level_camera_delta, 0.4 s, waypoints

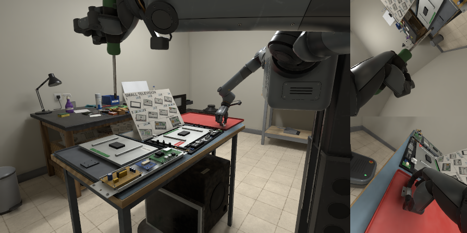R 325 353 1279, 1 100 -3, -72 -2 -69, 9, tips 17 28 107, 25 63 109, 6 44 65, -13 42 58. L -192 -84 397, -99 12 -12, 10 -13 -99, 0, tips 23 -35 94, 25 -44 66, 6 -38 66, -13 -38 60. Base. Camera 370, 0 22 98, 100 1 0

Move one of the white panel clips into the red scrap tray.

R500506500499499499491t501502499i500496498m500500500r500500500 L500501499500500501500t500499500i500499498m500501494r500500500 B500500500
